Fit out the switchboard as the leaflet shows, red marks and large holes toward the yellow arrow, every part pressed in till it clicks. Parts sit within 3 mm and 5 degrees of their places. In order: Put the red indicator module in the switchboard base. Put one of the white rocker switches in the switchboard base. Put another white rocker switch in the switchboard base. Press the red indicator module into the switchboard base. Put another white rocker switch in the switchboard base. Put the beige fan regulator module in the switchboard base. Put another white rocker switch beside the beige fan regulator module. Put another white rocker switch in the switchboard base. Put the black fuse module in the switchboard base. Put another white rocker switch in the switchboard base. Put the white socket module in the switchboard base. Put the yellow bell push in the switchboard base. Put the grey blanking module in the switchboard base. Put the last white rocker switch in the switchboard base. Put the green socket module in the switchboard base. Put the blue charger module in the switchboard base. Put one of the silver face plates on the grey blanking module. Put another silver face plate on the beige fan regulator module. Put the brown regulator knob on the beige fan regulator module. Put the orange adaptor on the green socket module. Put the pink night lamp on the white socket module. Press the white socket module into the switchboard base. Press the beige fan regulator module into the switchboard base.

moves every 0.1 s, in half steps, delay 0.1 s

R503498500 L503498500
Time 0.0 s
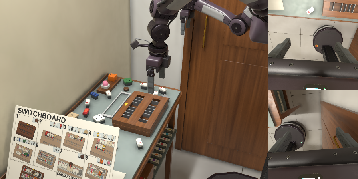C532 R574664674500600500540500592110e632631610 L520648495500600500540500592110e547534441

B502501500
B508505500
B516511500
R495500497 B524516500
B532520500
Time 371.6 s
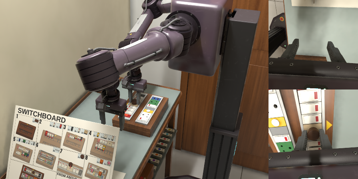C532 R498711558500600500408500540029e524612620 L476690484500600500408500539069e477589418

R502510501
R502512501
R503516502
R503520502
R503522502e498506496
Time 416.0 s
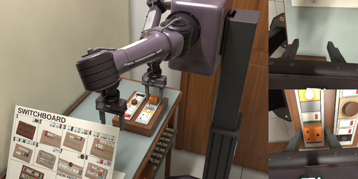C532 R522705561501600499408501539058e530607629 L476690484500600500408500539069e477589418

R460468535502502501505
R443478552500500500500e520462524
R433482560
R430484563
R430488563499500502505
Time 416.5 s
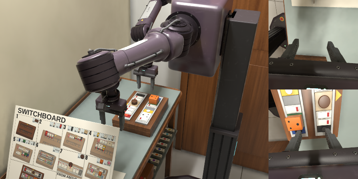C532 R508698573501600500408501539061e535598635 L476690484500600500408500539069e477590418

R430498563
R431506562e498490499
R431506562
R433504560
R431504562502500501503
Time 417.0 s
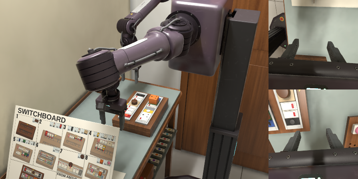C532 R488698590500600499408501539063e536595635 L476690484500600500408500539069e477589418

R430506563
R430506563500500500494
R433508560e467500474
R438514549
R445520539500500503504
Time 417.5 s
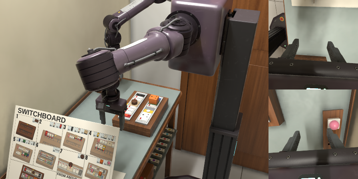C532 R469700607501600499408501539060e528596629 L476690484500600500408500539069e477589418

R452526532
R459526527
R477516515
hold
R503498502
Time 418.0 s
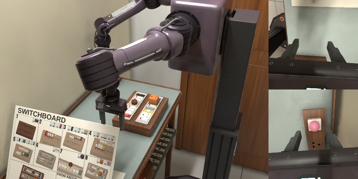C532 R458706613500600499408501539060e522600623 L476690484500600500408500539069e477589418

hold
R504502501502502501503
R502522501
R502540501500502500496
R500546500
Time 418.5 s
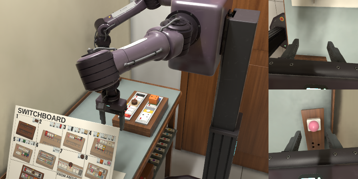C532 R458710614500600500408500540061e522603622 L476690484500600500408500539069e477589418

R500542497502500501491
R501534498
R503526500502500501490
R503522502
R502522501
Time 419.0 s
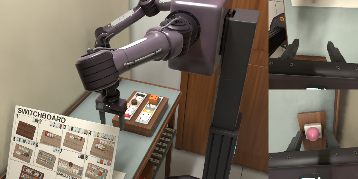C532 R457720613500600501409499540053e520609617 L476690484500600500408500539069e477589418

R503512500
hold
hold
hold
R503498500500500500460
R503500500500500500460
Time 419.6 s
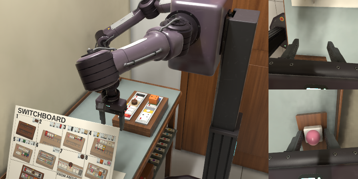C532 R457722613499600501409499540053e520610616 L476690484500600500408500539069e477589418

R504500501500500500460
R504498501499500502460
R503498502499500502490
R502498501500500500490
R503498500500500500490
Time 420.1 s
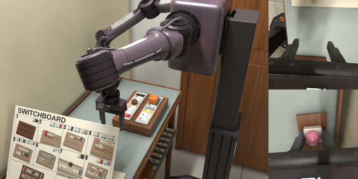C532 R457722614499600500409499540041e520610617 L476690484500600500408500539069e477589418

hold
hold
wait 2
R502490501
R502482501
R504478501
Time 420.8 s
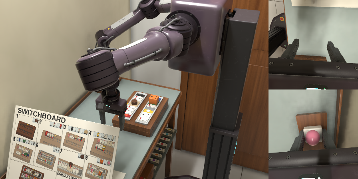C532 R457721614499600501409499540041e520609617 L476690484500600500408500539069e477589418

R506476499
R504472498
R506470499e497478505
R507466497
R506460495
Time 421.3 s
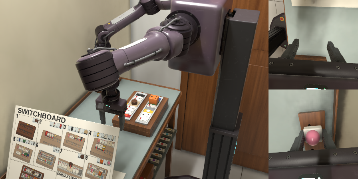C532 R458714613499600501409499540041e521603621 L476690484500600500408500539069e477589418

R509458491
R509460491
R506474495
R504492498
hold
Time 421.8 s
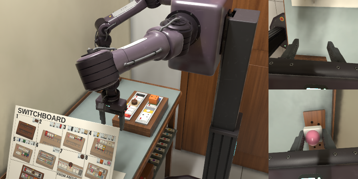C532 R459705611499600501409499540041e523599624 L477690484500600500408500539069e477589418

hold
R523484467
R543472433498500499500
R551472418
R553480420
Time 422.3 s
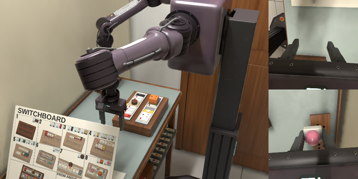C532 R464702602499600500409499540041e526597627 L476690484500600500408500539069e477589418

R550490423e498500499
R550498423
R551498421
R551498421
R553496422e483506483
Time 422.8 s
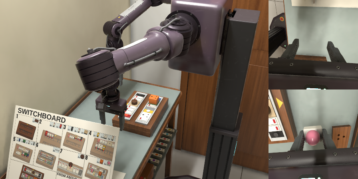C532 R477700580500600500409500540041e525599626 L476690484500600500408500539069e477589418

R555494424
R553494422
R550496423
R555500426
R558504426
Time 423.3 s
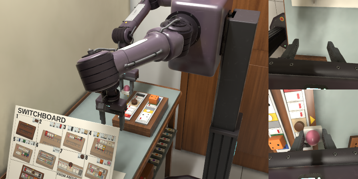C532 R491699559500600500409500540041e519603619 L476690484500600500408500539069e477590418

R558506426e466504451
R554506428e460492442
R550508437500498500500
R547514448
R544518460
